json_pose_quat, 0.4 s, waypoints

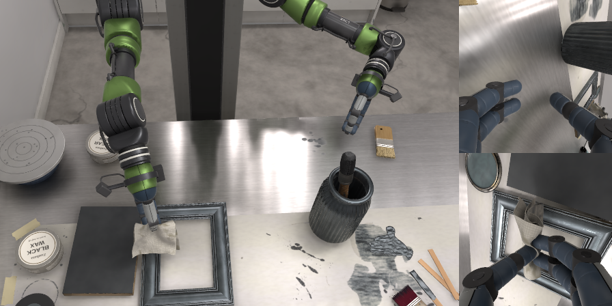R 684 -142 121, 34 9 -94, -89 -30 -35, 0, tips 0 -7 145, 12 5 147, -12 4 147. L 425 357 95, 58 -38 -72, 61 -39 69, 32, tips 0 25 146, 12 -24 147, -12 -24 147. Camera 1099 -40 929, -59 8 -81, 8 100 4
{"right": {"position": [0.684, -0.142, 0.121], "rotation": [0.139, -0.798, 0.577, -0.110], "gripper": 0.000, "thumb": [0.000, -0.007, 0.145], "index": [0.012, 0.005, 0.147], "middle": [-0.012, 0.004, 0.147]}, "left": {"position": [0.425, 0.357, 0.095], "rotation": [0.328, 0.815, 0.443, 0.177], "gripper": 0.032, "thumb": [0.000, 0.025, 0.146], "index": [0.012, -0.024, 0.147], "middle": [-0.012, -0.024, 0.147]}}

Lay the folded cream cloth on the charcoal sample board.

{"right": {"position": [0.720, -0.249, 0.108], "rotation": [0.178, -0.712, 0.658, -0.165], "thumb": [0.000, 0.018, 0.130], "index": [0.012, -0.016, 0.135], "middle": [-0.012, -0.017, 0.135]}}
